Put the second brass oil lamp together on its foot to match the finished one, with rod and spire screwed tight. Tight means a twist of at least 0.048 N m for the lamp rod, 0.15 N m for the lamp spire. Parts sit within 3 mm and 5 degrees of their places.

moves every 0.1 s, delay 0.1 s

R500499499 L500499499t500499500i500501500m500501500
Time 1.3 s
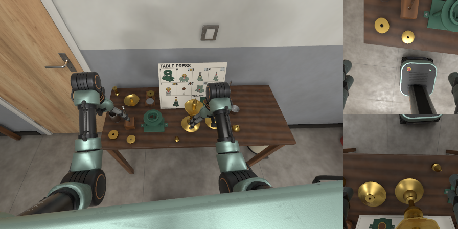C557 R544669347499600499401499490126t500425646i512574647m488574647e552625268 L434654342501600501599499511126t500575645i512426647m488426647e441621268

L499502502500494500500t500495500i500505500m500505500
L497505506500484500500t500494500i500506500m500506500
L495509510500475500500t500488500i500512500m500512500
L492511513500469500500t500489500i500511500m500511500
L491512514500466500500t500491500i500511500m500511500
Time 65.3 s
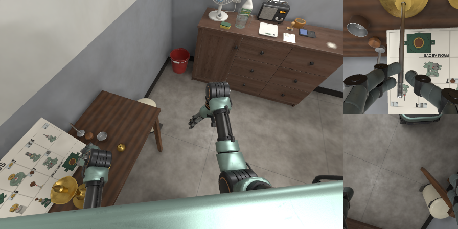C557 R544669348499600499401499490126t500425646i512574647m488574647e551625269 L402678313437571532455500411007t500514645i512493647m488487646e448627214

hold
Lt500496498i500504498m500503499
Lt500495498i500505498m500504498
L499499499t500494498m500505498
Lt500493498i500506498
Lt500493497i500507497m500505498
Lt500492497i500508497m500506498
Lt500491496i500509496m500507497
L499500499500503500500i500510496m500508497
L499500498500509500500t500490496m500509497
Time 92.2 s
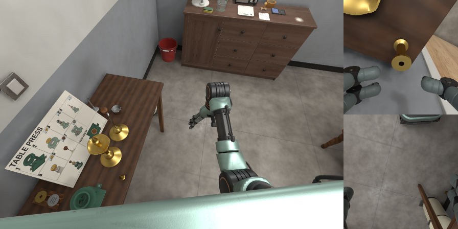C557 R544668348499600499401499490126t500425646i512574647m488574647e552625270 L322705213472596491520496402048t500533630i512468631m488468631e379583198

L503523499t500497499i500503499
L502521500t500493497i500506498m500506498
L501517500t500496499i500502500m500501500
L500512499t500500501i500500501
L500508498t500502501
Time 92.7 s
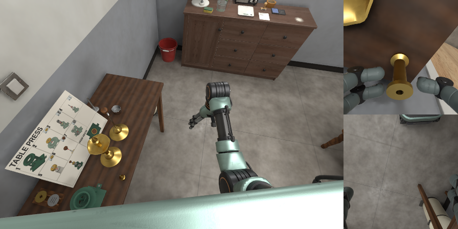C557 R544668348499600499401499490126t500425646i512574647m488574647e552625270 L323717213473596491520496402037t500527628i512473629m488473629e387598203

hold
L501501499
hold
Lt500495500i500504500m500504500
L501498499t500494500i500505500
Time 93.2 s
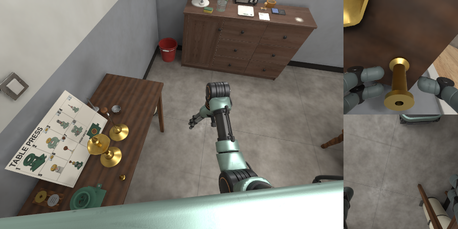C557 R544668348499600499401499490126t500425646i512574647m488574647e552625270 L323720213472596491520496402040t500529629i512472631m488472630e388601206

Li500505500m500505500
Li500505500m500505500
L501498499i500505500m500504500
Lt500499500i500505500m500504500
Lt500498500i500505500m500504500
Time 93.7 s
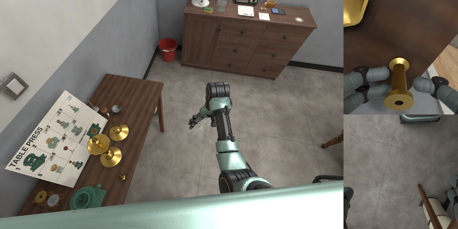C557 R544668348499600499401499490126t500425646i512574647m488574647e552625270 L323720213472596491520496402027t500523629i512479630m488478630e388601206

Lt500497500i500505500m500504500
Lt500496500i500505500m500504500
Lt500496500i500505500m500504500
Lt500496500i500505500m500500501
Lt500496500i500505500m500499500
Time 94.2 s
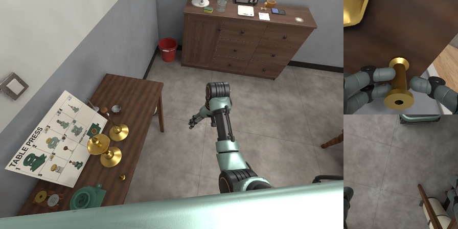C557 R544668348499600499401499490126t500425646i512574647m488574647e552625270 L323719213472596491520496402017t500519630i512486631m488483630e388601206

Lt500496500i500505500
Lt500496500i500505500
Lt500496500i500505500
Lt500499500i500504500
Lt500496497i500503498m500505498
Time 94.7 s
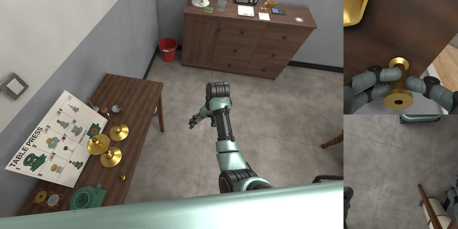C557 R544668348499600499401499490126t500425646i512574647m488574647e552625270 L323719213472596491520496402009t500513630i512493631m488482630e388601206

Lt500492494i500506495m500509496
Lt500495496i500503497m500506497
Lt500494497i500503499m500507498
L502497499m500508497
L502492498t500494497
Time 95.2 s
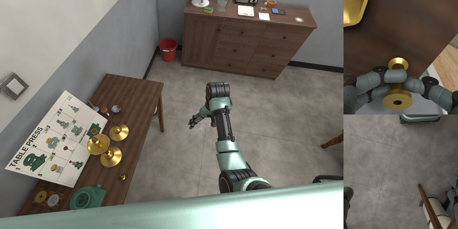C557 R544668348499600499401499490126t500425646i512574647m488574647e552625270 L323720213473596491520496402004t500512629i512499627m488483630e388601206

L501487498t500493496i500502499m500510496
L501479499t500492496i500502499
L502475500i500502499m500511496
L502476499t500490494i500503499m500512495
L502481499t500489493i500504498m500514494
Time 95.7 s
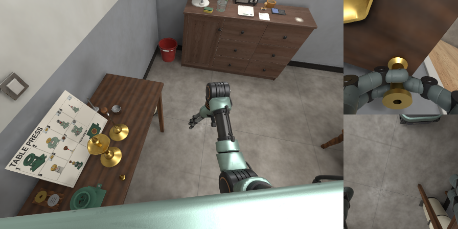C557 R544668348499600499401499490126t500425646i512574647m488574647e552625270 L323712213472596491520496402003t500511630i512500627m488483631e384592200

L502489499t500488491i500505497m500515492
L502495499t500487490i500505496m500516491
Lt500486490i500506496m500517491
Lt500485490i500506496m500518491
L502498501
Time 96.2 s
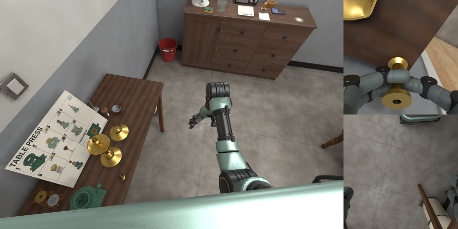C557 R544668348499600499401499490126t500425646i512574647m488574647e552625270 L323708212472596491520496402001t500511630i512502627m488482631e381585198

L511495511501500501500
L521492523502501503500
L530489535503502504500i500507496m500519490
L536487542504503505500
L538484545504503505500
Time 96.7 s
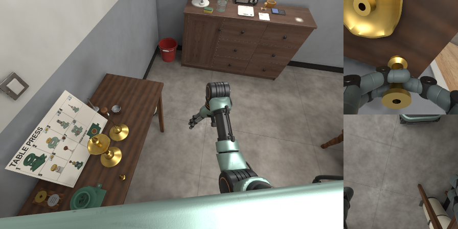C557 R544668348499600499401499490126t500425646i512574647m488574647e552625270 L332705223468595494518500402001t500510630i512502628m488482632e379581197

L538483544504503505500
L538482543504503505500
L540480544504504506500
L537478542504504506500
L536476542504505506500
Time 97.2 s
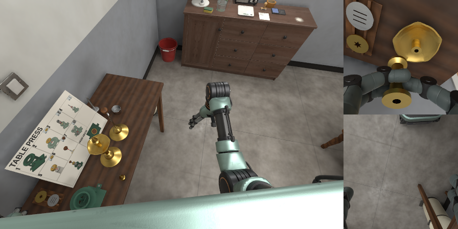C557 R544668348499600499401499490126t500425646i512574647m488574647e552625269 L351696247459591503511508401001t500510630i512503628m488482632e377577198

L535475541503505506500
L538475542503506506500
L538475540503506506500
L537474538503506506500
L534471540502506506500i500506495m500520489
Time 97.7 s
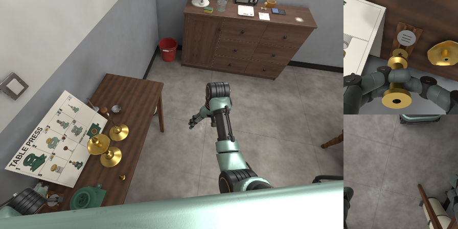C557 R544668348499600499401499490126t500425646i512574647m488574647e552625269 L369684269451586512501514401001t500510630i512503628m488482632e384588195

L532469541502507506500
L531466542502507506500
L529465539501507506500
L527464539501508506500
L526463541500509506500
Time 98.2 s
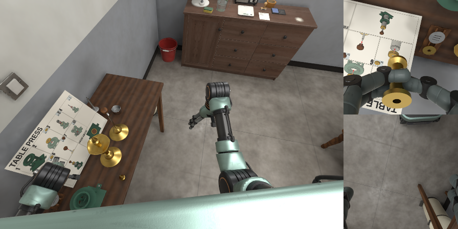C557 R544668348499600499401499490126t500425646i512574647m488574647e552625269 L384667290444580520487515402001t500510630i512503628m488482632e404610198

L525463541499509506500
L525463542499509505500
L525462544498509504500
L523462544496510503500
L520464544495511501500
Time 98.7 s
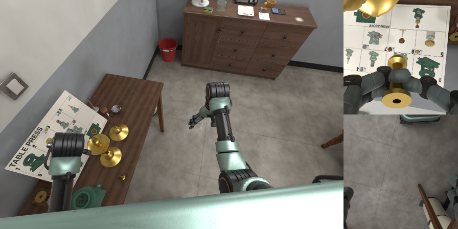C557 R544668348499600499401499490126t500425646i512574647m488574647e552625269 L396648313442576527471511405001t500510630i512503628m488482632e431627217

L519465546494512500500
L519472546492512498500
L520479547491513495500
L521493549490513492500
L521508548489512489500
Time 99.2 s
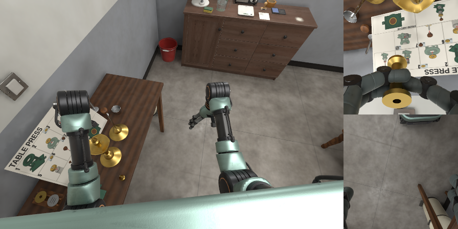C557 R544669347499600499401499490126t500425646i512574647m488574647e551625269 L407634337451582528451501413001t500510630i512503628m488482632e444628249

L519522545489510489500
L516530540491507489500
L514534533493505490500
L511531524495503493500
L508525516497503495500t500485491m500520488
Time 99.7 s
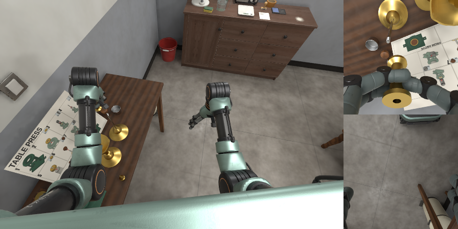C557 R544669347499600499401499490126t500425646i512574647m488574647e552625268 L416649358470594518439496421001t500510630i512503628m488482632e441620270

L506516510498502496500
L504508504
L502504501
hold
hold
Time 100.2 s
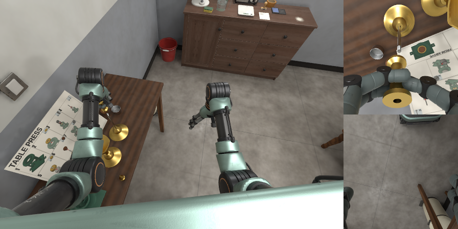C557 R544668347499600499401499490126t500425646i512574647m488574647e552625268 L418656363475596516437496422001t500510630i512503628m488482632e441617275

hold
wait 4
L500506497
L501514495500500501500
L501515495499500502500
L502510496
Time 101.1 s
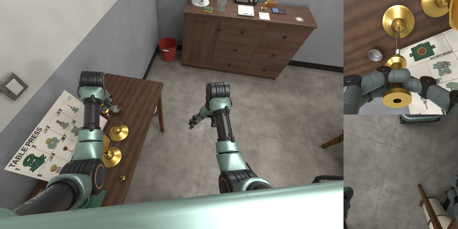C557 R544668347499600499401499490126t500425646i512574647m488574647e552625268 L419660362474595516437496422001t500510630i512503628m488482632e441618274

L501504498
L501501498
hold
hold
L500499499t500484488m500519491
L501501499
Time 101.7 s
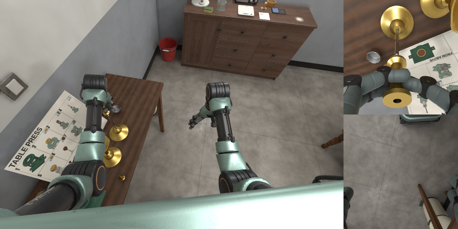C557 R544668347499600499401499490126t500425646i512574647m488574647e552625268 L419662362473595515437495422001t500510630i512503628m488482632e442619273

L501503499
L501504499
L500503498
L500503498
L501502498
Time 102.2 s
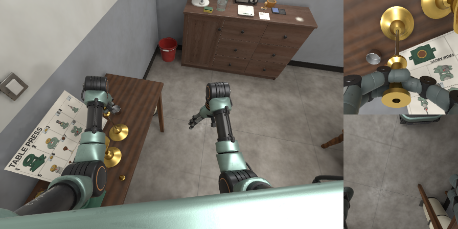C557 R544668347499600499401499490126t500425646i512574647m488574647e552625268 L419664362473595515437495422000t500510630i512503628m488482632e442619273

L501501499
hold
hold
hold
L500510499
L501522499
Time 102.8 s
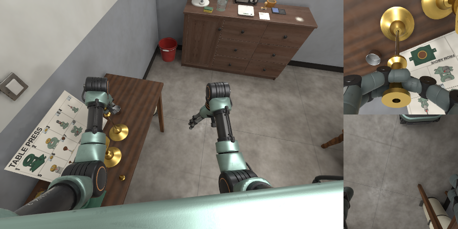C557 R544668347499600499401499490126t500425646i512574647m488574647e552625268 L419665362473595515437495422000t500510630i512503628m488482632e442619273

L501530499
L501530499
L500530499501500500500
L500529498
L501528498
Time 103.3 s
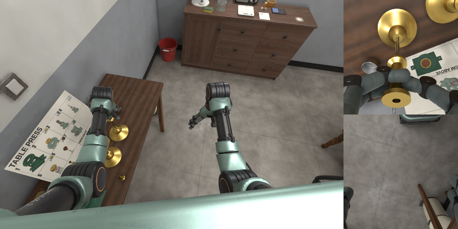C557 R544668347499600499401499490126t500425646i512574647m488574647e552625268 L419680362473595515437495422000t500510630i512503628m488482632e442619272

L501527498
L501528498
L501527498
L501524498
L501520498
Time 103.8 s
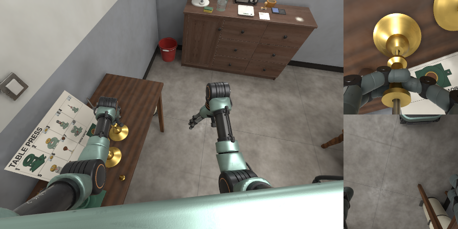C557 R544668347499600499401499490126t500425646i512574647m488574647e552625268 L419696362473595515437495422000t500510630i512503628m488482632e441618274

L500514499501500499500
L500510499
hold
hold
hold
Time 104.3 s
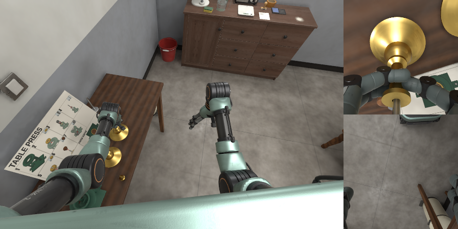C557 R544668347499600499401499490126t500425646i512574647m488574647e552625268 L419703362474595516437496422000t500510630i512503628m488482632e440616277

hold
L500499499t500490494i500504498m500517494
Lt500501507i500488512m500501507
Lt500528518i500462522m500475517
Lt500553517i500441520m500450514
Lt500558507i500438507m500449505
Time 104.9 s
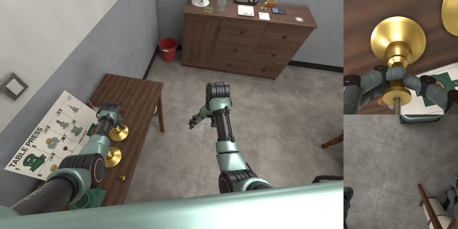C557 R544668347499600499401499490126t500425646i512574647m488574647e551625269 L419703362474595516437496422014t500515639i512491640m488478641e440616278

Lt500538499i500464500
Li500479496
Lt500506498i500489497m500495499
Lt500504499
L501498498t500500499i500499498m500503500
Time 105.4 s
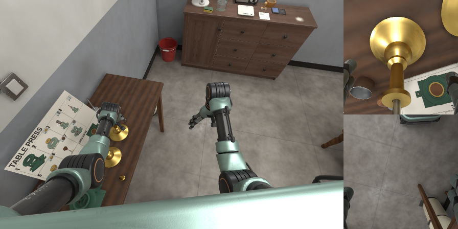C557 R544668347499600499401499490126t500425646i512574647m488574647e552625268 L419703362474595516437496422126t500572647i512430648m488427646e440616278

L509495496t500490499i500510499m500512500
L519491493t500489499i500511499m500512500
L530486489t500490499i500511499m500511499
L534481488t500492500i500511500m500511500
L524466494502501500500t500493500i500512500m500512500
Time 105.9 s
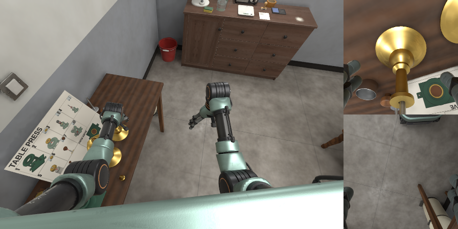C557 R544669347499600499401499490126t500425646i512574647m488574647e552625268 L426700359474595516437496422107t500563645i512439646m488439647e445619273

L505450502504501500500t500494500i500513500m500512500
L493442504504501499500t500494500i500505500m500505500
L491441502503501498500t500493500i500505500m500505500
L492441496503501498500t500492500
L493443489502502498500t500499500i500505500m500505500
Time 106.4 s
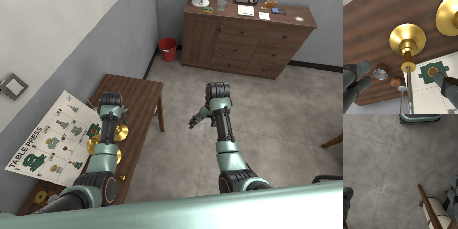C557 R544669347499600499401499490126t500425646i512574647m488574647e551625269 L429676360476594522436501423083t500553646i512452646m488452647e449622266

L492448476501502497500i500501500m500501500
L491456464500502496500t500497500
L491467452498502496500t500490500i500507500m500507500
L492478445497502496500t500498500i500499500m500499500
L494490440497502497500t500499500i500499500m500499500
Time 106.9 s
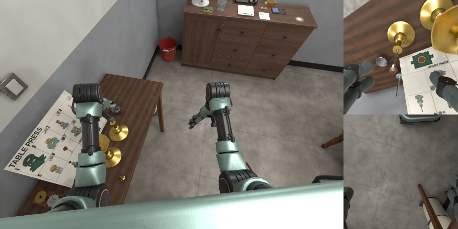C557 R544669347499600499401499490126t500425646i512574647m488574647e551625268 L426652346482595525433507426074t500547646i512456646m488456647e444626257

L496499438496501497500
L498509438496501497500
L498515440496501497500
L496521441496501497500
L494524443496500498500
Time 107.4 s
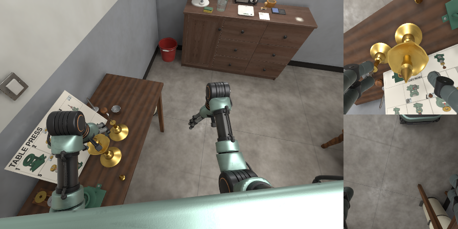C557 R544668347499600499401499490126t500425646i512574647m488574647e552625269 L424653315488597520432506427073t500546646i512456646m488456647e433629230

L494526444496500498500
L497527444496501498500
L498530446496501498500
L498532447497500498500
L497533449497500498500
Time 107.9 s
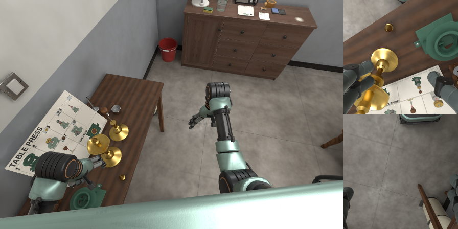C557 R544668348499600499401499490126t500425646i512574647m488574647e552625269 L422667286491599513431504428073t500546646i512456646m488456647e416617199

L496533450497501498500
L496535451
L498537452498500499500
L500539451497500499500
L501539452497500499500
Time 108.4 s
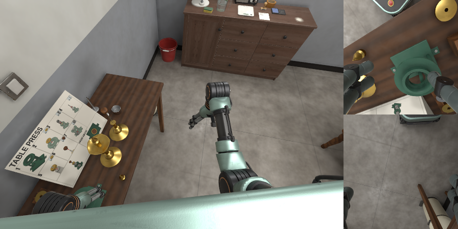C557 R544668348499600499401499490126t500425646i512574647m488574647e552625270 L420685261494599509431503428073t500546646i512456646m488456647e411600180

L500538452498500499500
L498538452498500499500
L497535455
L499531461499500499500
L500522471
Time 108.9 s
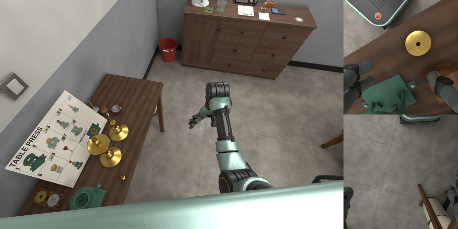C557 R544668348499600499401499490126t500425646i512574647m488574647e552625270 L420705237496600505431501428073t500546646i512456646m488456647e418595172

L500515480499500500500
L500507489
hold
hold
hold
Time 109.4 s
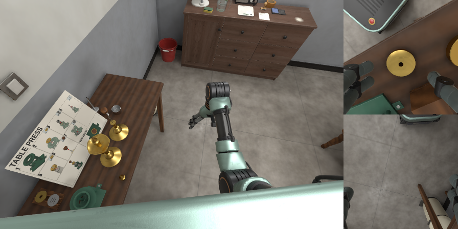C557 R544668348499600499401499490126t500425646i512574647m488574647e552625270 L419712227496600504431500428073t500546646i512456646m488456647e421594171

hold
L501500500
hold
L501500500
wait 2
L499510501t500498500i500501500m500501500
L497520501499501500500t500496500i500503500m500503500
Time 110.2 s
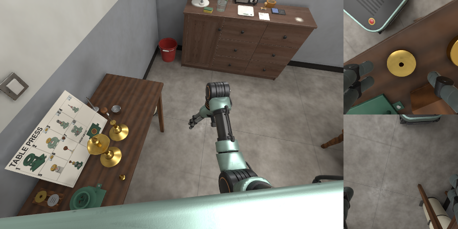C557 R544668348499600499401499490126t500425646i512574647m488574647e552625270 L420713228496600504431500428073t500546646i512456646m488456647e422595171

L497522501t500497500
L498519501t500493499i500506500m500506500
L500515501t500485498i500512499m500512499
L501511500t500501500i500501500m500501500
L501505500i500497500m500497500
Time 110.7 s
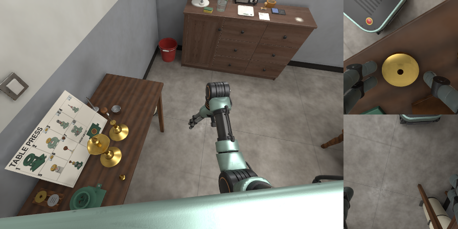C557 R544668348499600499401499490126t500425646i512574647m488574647e552625270 L418723228497600503430500428058t500537645i512462646m488462646e425602175

Lt500508501
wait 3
L500499499
hold
Lt500496500i500504500m500504500
Lt500495500i500505500m500505500
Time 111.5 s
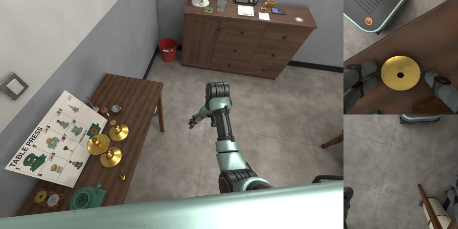C557 R544668348499600499401499490126t500425646i512574647m488574647e552625270 L418724229497600503430500428066t500542646i512459646m488459646e425603176

Lt500495500i500505500m500505500
Lt500495500i500505500m500505500
Lt500495500i500505500m500505500
Lt500495500i500505500m500505500
Lt500495500i500505500m500505500
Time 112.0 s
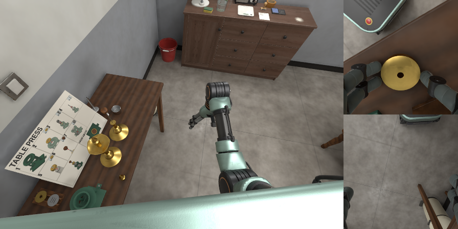C557 R544668348499600499401499490126t500425646i512574647m488574647e552625270 L418724229497600503430500428051t500534646i512467646m488467646e425603176

Lt500495500i500499500m500505500
Lt500500499i500499500m500505500
L500494499t500494498i500504499m500503499
L501488500t500483495i500513497m500511497
L501480500t500475492i500519495m500517495
L501477500t500480493i500517496m500516496
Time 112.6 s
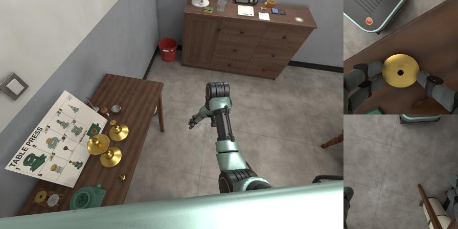C557 R544668348499600499401499490126t500425646i512574647m488574647e552625270 L418722229496600503430500428038t500527644i512471646m488473646e424601175

L501479499t500485495i500514497m500514497
L500505500t500507507i500497504m500497504
L500513500t500509508i500496505m500496505
Lt500507506i500497504m500497504
Lt500499502i500502501m500503501
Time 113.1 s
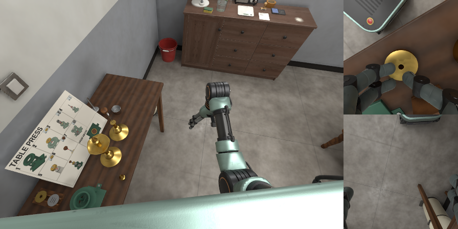C557 R544668348499600499401499490126t500425646i512574647m488574647e552625270 L418719229497600503430500428013t500514644i512483645m488485646e423599174

Lt500496500i500505500m500505500
Lt500495500i500505500m500505500
Lt500495500i500505500m500505500
Lt500496500i500505500m500505500
Lt500495500i500505500m500505500
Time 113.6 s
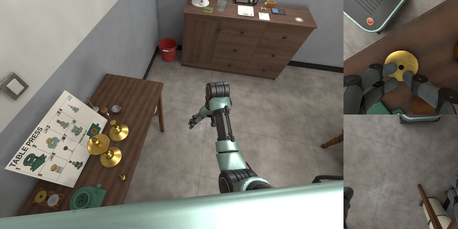C557 R544668348499600499401499490126t500425646i512574647m488574647e552625270 L418718229497600503430500428005t500510645i512488647m488490647e423599174

Lt500508500i500495500m500493500
Lt500517500i500485500m500484500
Lt500524500i500478500m500479500
Lt500527500i500475500m500475500
Lt500522500i500478500m500477500
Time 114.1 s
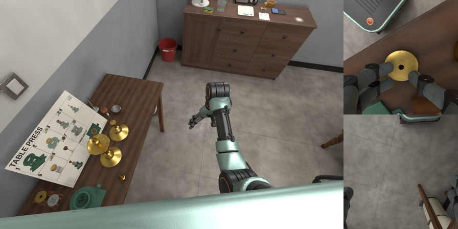C557 R544668348499600499401499490126t500425646i512574647m488574647e552625270 L418718229497600503430500428026t500523646i512479647m488480647e423599174

hold
hold
Lt500502500
hold
hold
L501507498t500499500i500501500m500501500
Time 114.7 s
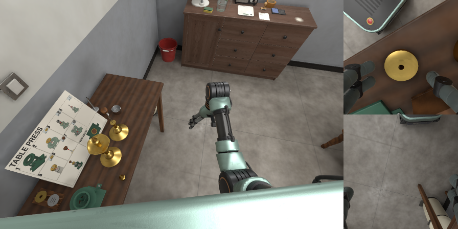C557 R544668348499600499401499490126t500425646i512574647m488574647e552625270 L418718229497600503430500428070t500544646i512457647m488457647e423599174

L500514497t500495500i500504500m500504500
L500515497t500497500i500502500m500502500
L501511498t500492499i500506499m500506499
L501506499t500501500i500499500m500499500
Li500499500m500499500
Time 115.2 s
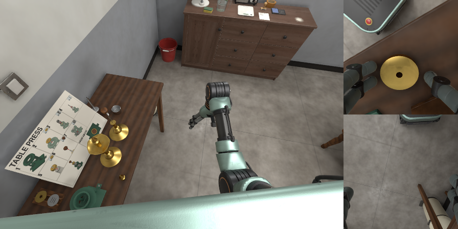C557 R544668348499600499401499490126t500425646i512574647m488574647e552625270 L418723228497600503430500428064t500541646i512459647m488459647e425603176

hold
Li500498500
hold
L500499500i500498500
Li500499500
hold
L501499500t500496500i500504500m500504500
Lt500495500i500505500m500505500
Li500505500m500505500
